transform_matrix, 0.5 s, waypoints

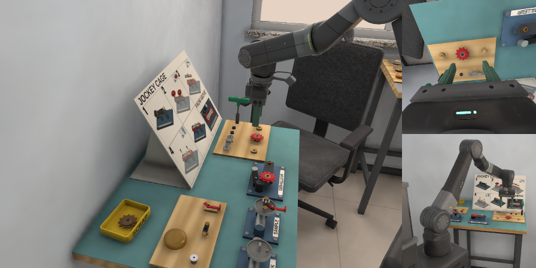R 653 -75 108, 0 1 -100, -45 89 1, 64. Base. Camera 152 750 635, 57 -63 -53, -74 -68 1
matrix: -0.894 -0.448 0.001 0.653 -0.448 0.894 0.007 -0.075 -0.004 0.006 -1.000 0.108; gripper: 0.064
base: 0.000 0.000 0.000

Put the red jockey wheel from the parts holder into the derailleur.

matrix: -0.886 -0.463 -0.006 0.657 -0.463 0.886 0.000 -0.101 0.005 0.003 -1.000 0.068
